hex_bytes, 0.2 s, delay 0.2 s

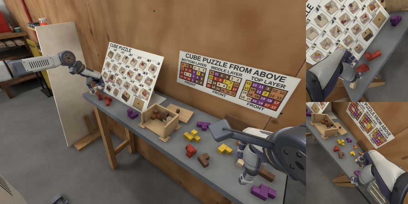R 203 324 198, 0 100 0, 35 0 94, 33, tips 14 14 125, 15 79 125, 6 44 74, -10 40 65, -21 40 59. L -317 454 746, 0 100 0, -90 0 -43, 19, tips 15 -23 124, 15 -71 125, 6 -43 74, -10 -40 66, -21 -39 60. Camera 516, 0 59 81, 100 0 0

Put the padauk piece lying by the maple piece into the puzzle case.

800800800800800800A9B8008008008008008008008008008008008008008008007FF7F689A8017FC83CDF97FF7DF80080281A800800800800800800800800800800
